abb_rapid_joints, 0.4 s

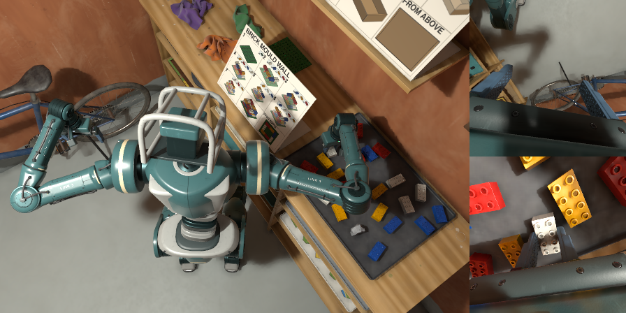R joints 60 123 -69 121 102 -77 -18, 216 -518 25, 1 1 -100, -30 96 0, 31. L joints 89 116 -62 135 110 -108 23, 200 424 115, 0 0 -100, 0 100 0, 110. Torso joints 255. Base. Camera -429 -144 1320, 42 1 -91, 1 -100 0
T_ROB_R: MoveAbsJ [59.7,123.3,-68.9,121.3,101.8,-77.0,-17.5], vmax, fine, tool0;
T_ROB_R: g_MoveTo 30.6;
T_ROB_L: MoveAbsJ [89.2,115.6,-62.2,135.1,110.1,-108.3,22.9], vmax, fine, tool0;
T_ROB_L: g_MoveTo 110.0;
Set_torso [254.8];
Set_base [0.0,0.0,0.0];

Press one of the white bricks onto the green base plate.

T_ROB_R: MoveAbsJ [58.3,118.4,-59.1,114.7,104.4,-85.9,-5.3], vmax, fine, tool0;
T_ROB_R: g_MoveTo 22.1;
T_ROB_L: MoveAbsJ [89.2,115.5,-62.2,135.1,110.0,-108.2,22.9], vmax, fine, tool0;
Set_base [-0.1,0.2,0.0];
